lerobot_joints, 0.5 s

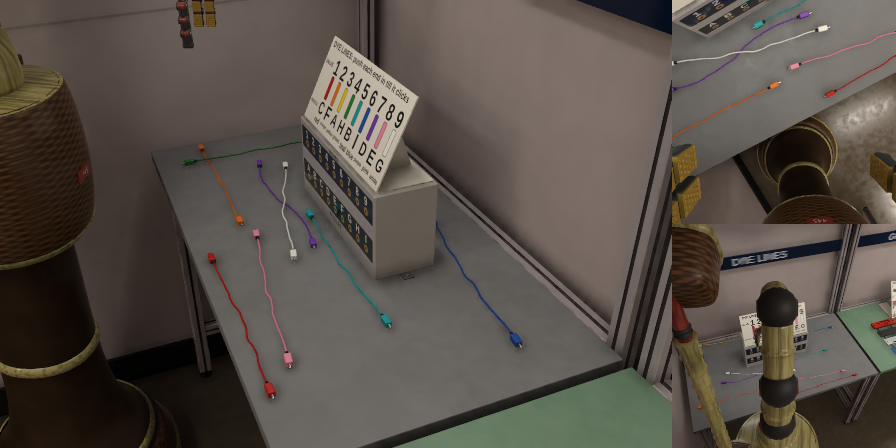R joints -9 -1 20 113 0 48 9, 470 72 1306, 0 0 -100, 0 -100 0, 132. Torso joints 478. Base. Camera 865 -1340 1737, -8 85 -52, 100 7 -3
{"j1.pos": -9.4, "j2.pos": -1.0, "j3.pos": 19.8, "j4.pos": 113.4, "j5.pos": -0.2, "j6.pos": 47.8, "j7.pos": 9.5, "grip.pos": 100, "t1.pos": 478.4, "forward.pos": 0.0, "left.pos": 0.0, "turn_left.pos": 0.0}

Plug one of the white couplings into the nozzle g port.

{"j1.pos": -9.3, "j2.pos": -1.3, "j3.pos": 19.8, "j4.pos": 113.6, "j5.pos": -0.1, "j6.pos": 47.7, "j7.pos": 9.4, "grip.pos": 100, "t1.pos": 478.4, "forward.pos": 61.1, "left.pos": 30.5, "turn_left.pos": 16.4}
